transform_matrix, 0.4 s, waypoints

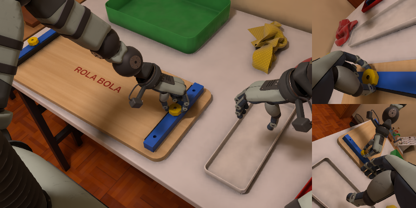R 488 -121 923, 0 0 -100, -2 100 0, 53, tips 12 6 104, 18 72 105, 3 72 105, -10 72 102. L 490 95 820, 2 -1 -100, -71 70 -2, 16, tips 7 -19 105, 22 -58 106, 5 -38 58, -9 -35 52. Base. Camera 39 -258 1485, 49 45 -75, 61 -79 -8
right matrix: -1.000 -0.020 -0.001 0.488 -0.020 1.000 0.005 -0.121 0.001 0.005 -1.000 0.923; gripper: 0.053; thumb: 0.012 0.006 0.104; index: 0.018 0.072 0.105; middle: 0.003 0.072 0.105; ring: -0.010 0.072 0.102
left matrix: -0.699 -0.715 0.018 0.490 -0.715 0.699 -0.014 0.095 -0.003 -0.023 -1.000 0.820; gripper: 0.016; thumb: 0.007 -0.019 0.105; index: 0.022 -0.058 0.106; middle: 0.005 -0.038 0.058; ring: -0.009 -0.035 0.052
base: 0.000 0.000 0.000

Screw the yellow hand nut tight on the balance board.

right matrix: -1.000 -0.020 -0.001 0.488 -0.020 1.000 0.003 -0.121 0.001 0.003 -1.000 0.923; thumb: 0.012 0.007 0.104; ring: -0.010 0.073 0.102
left matrix: -0.704 -0.710 0.017 0.489 -0.710 0.704 -0.014 0.095 -0.002 -0.022 -1.000 0.819; gripper: 0.012; thumb: -0.006 -0.021 0.104; index: 0.030 -0.056 0.105
